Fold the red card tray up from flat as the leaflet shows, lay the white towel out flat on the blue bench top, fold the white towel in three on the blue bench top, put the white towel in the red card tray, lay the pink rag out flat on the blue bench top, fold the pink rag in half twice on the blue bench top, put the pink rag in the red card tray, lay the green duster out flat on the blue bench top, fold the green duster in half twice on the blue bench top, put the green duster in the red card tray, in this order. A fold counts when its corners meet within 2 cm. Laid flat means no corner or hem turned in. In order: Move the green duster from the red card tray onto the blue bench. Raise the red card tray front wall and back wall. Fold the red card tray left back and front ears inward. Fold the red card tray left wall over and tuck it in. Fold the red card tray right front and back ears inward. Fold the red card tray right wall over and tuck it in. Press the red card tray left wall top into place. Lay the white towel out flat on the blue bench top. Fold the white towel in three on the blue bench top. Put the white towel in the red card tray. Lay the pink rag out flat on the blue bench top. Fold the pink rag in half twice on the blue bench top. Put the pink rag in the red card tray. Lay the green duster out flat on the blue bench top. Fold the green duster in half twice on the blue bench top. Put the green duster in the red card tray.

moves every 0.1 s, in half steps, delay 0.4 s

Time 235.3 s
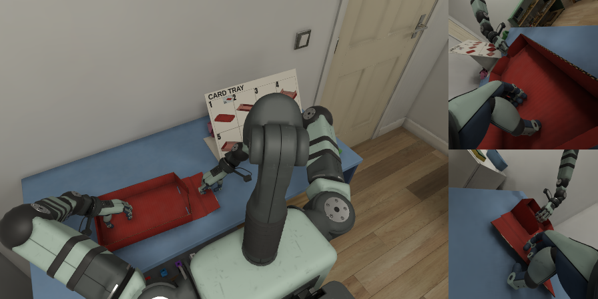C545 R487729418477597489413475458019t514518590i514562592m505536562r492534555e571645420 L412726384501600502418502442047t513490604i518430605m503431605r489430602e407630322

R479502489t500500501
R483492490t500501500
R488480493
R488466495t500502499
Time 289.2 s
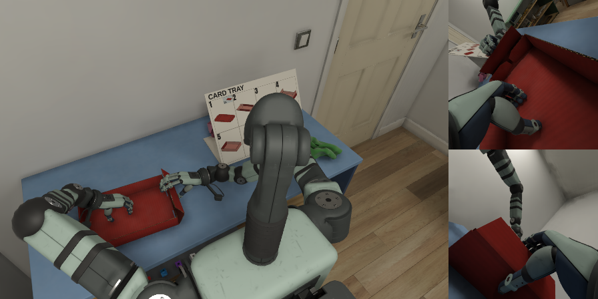C545 R453711404421550465454413480070t512492604i517575606m503574605r490574602e560676418 L411726390501600502415501448048t513491605i517430605m503430605r489430602e409633328

Rt500511502i500497499m500498499r500496500
Rt500511502i500497500m500498499r500496500 Lt501495501
hold
Rt500508501i500498500m500498500r500499500
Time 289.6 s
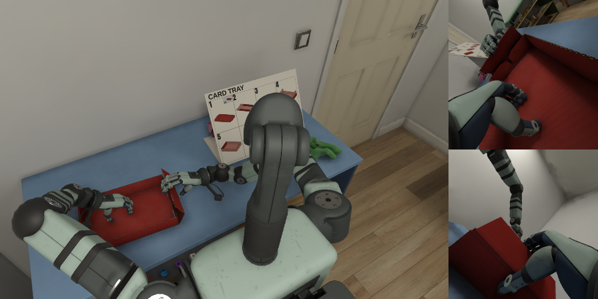C545 R453711404421550465454413480064t513491604i517569606m503568606r490568602e560676418 L411726390501600502415501448048t513491604i517430605m503430605r489430602e409633328

Rt500509501i500497500m500498500r500499500
Rt500510501i500497500m500498500r500498500
Rt500512501i500496500m500498500
Rt500513501i500495500m500498500
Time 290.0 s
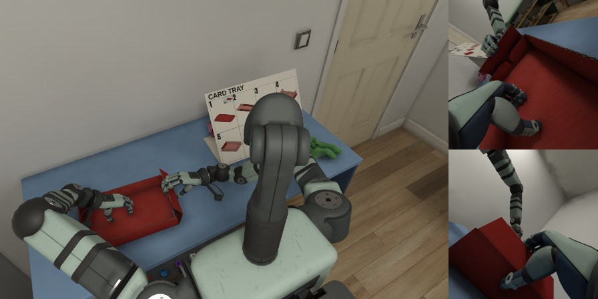C545 R454711404421550465454413480056t513497605i517567605m503566605r490566602e560676418 L411726390501600502415502448048t513491605i517430605m503430605r489430602e409633328

Rt500514500i500495499m500498499r500497499
Rt500513501m500498500
Rt500505501i500498500m500499500r500499500
Rt500499500i500501500m500502500r500501501
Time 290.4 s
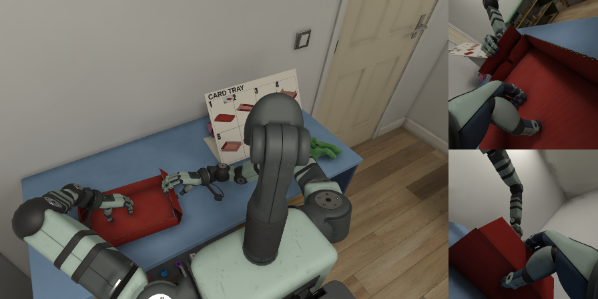C545 R454711404421550465454413480053t513499605i517565605m504564605r490565602e560676418 L411726390501600502415501448048t513491605i517430605m503430605r489430602e409633328

Ri500502500r500502501
Rt500499500i500502500m500503500r500502500
Ri500502500m500502500r500502500
Rt500498500i500503500m500503500r500503500
